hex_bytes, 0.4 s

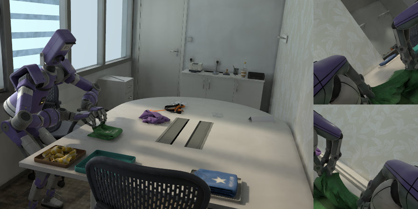R -388 708 2032, 66 75 6, 74 -66 7, 0, tips 15 41 124, 22 48 125, 4 50 126, -13 47 122. L -347 710 2137, 51 75 -42, -58 67 47, 0, tips 14 -40 125, 23 -52 126, 5 -52 126, -12 -47 121. Base. Camera 782, 1 26 97, 100 -6 0

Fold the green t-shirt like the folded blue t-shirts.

81F76984978F7F5818FFF8008008008008008008008008008008008008118A28468647F47E9FFF800800800800800800800800800800800800800800800
